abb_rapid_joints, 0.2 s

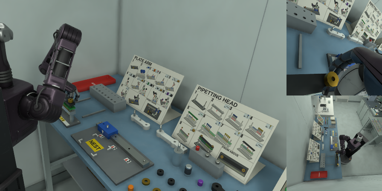R joints 141 0 -133 120 115 -73 158, 387 -52 144, 0 0 -100, 35 -94 0, 30, tips 12 18 105, 20 60 105, 6 62 105, -9 36 47, -18 35 43. Torso joints 621. Base. Camera -619 -765 800, 85 27 -45, 34 -94 7
MoveAbsJ [141.1,-0.5,-133.5,120.2,114.6,-73.0,158.3], vmax, fine, tool0;
g_MoveTo 30.5;
Set_thumb [12.1,17.9,104.5];
Set_index [20.1,60.4,105.4];
Set_middle [5.5,61.6,105.1];
Set_ring [-8.5,35.7,47.5];
Set_little [-18.4,35.0,43.1];
Set_torso [621.2];
Set_base [0.0,0.0,0.0];

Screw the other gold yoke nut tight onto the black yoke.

MoveAbsJ [142.8,5.5,-131.9,131.4,95.4,-66.9,148.3], vmax, fine, tool0;
g_MoveTo 37.1;
Set_thumb [11.8,14.1,104.5];
Set_index [20.0,64.5,105.4];
Set_middle [5.5,64.3,105.1];
Set_ring [-8.5,33.8,52.5];
Set_little [-17.4,33.0,48.1];
Set_base [-0.1,0.1,0.0];
